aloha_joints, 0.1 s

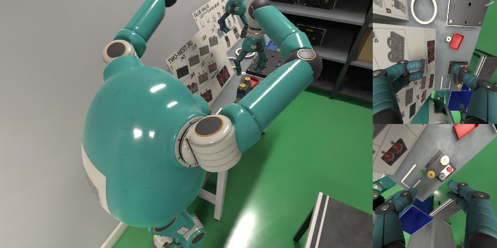R joints 109 25 -69 71 99 -98 91, 478 53 1063, -1 1 -100, 94 -35 -1, 60, tips 0 -45 146, 12 33 147, -12 33 147. L joints 117 54 -98 56 -63 94 -44, 586 262 1111, -2 -1 -100, 37 -93 0, 57, tips 0 44 143, 12 -30 132, -12 -30 132. Torso joints 475. Base. Camera -222 -502 1619, 40 59 -70, 80 -60 -4
[2.049, 0.941, -1.713, 0.977, -1.105, 1.639, -0.770, 0.45, 0.000, 0.044, 0.143, 0.012, -0.030, 0.132, -0.012, -0.030, 0.132, 1.906, 0.438, -1.209, 1.247, 1.726, -1.702, 1.586, 0.48, 0.000, -0.045, 0.146, 0.012, 0.033, 0.147, -0.012, 0.033, 0.147, 0.475, 0.000, 0.000, 0.000]

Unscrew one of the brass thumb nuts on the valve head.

[2.049, 0.940, -1.714, 0.975, -1.109, 1.639, -0.772, 0.32, 0.000, 0.033, 0.132, 0.012, -0.023, 0.130, -0.012, -0.023, 0.130, 1.872, 0.398, -1.225, 1.240, 1.693, -1.662, 1.604, 0.35, 0.000, -0.035, 0.146, 0.012, 0.025, 0.147, -0.012, 0.025, 0.147, 0.475, 0.000, 0.000, 0.000]
